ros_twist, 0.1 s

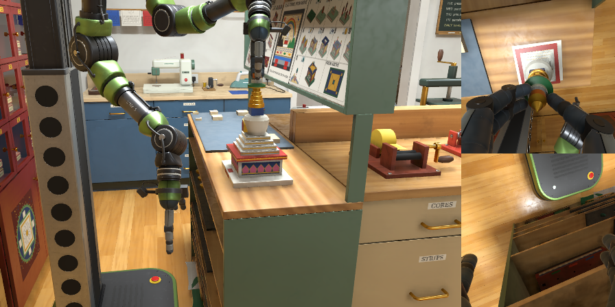R 228 -387 769, 8 20 -98, 19 96 21, 126, tips 0 -88 137, 12 87 138, -12 87 138. L 474 -266 1161, 0 1 -100, -21 -98 -1, 22, tips 0 20 145, 12 -18 146, -12 -21 146. Base. Camera 202 -1360 1277, 17 94 -30, 98 -18 1

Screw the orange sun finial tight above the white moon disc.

right_twist: {linear: {x: 0.000, y: 0.000, z: 0.000}, angular: {x: 0.00, y: 0.00, z: 0.00}}
right_gripper: {position: 0.126}
right_thumb: {thumb_x: 0.000, thumb_y: 0.000, thumb_z: 0.000}
right_index: {index_x: 0.000, index_y: 0.000, index_z: 0.000}
right_middle: {middle_x: 0.000, middle_y: 0.000, middle_z: 0.000}
left_twist: {linear: {x: 0.000, y: 0.000, z: 0.000}, angular: {x: -0.01, y: -0.01, z: 1.26}}
left_gripper: {position: 0.015}
left_thumb: {thumb_x: 0.000, thumb_y: -0.024, thumb_z: 0.000}
left_index: {index_x: 0.000, index_y: 0.022, index_z: 0.000}
left_middle: {middle_x: 0.000, middle_y: 0.017, middle_z: 0.002}
cmd_vel: {linear: {x: 0.000, y: 0.000}, angular: {z: 0.00}}
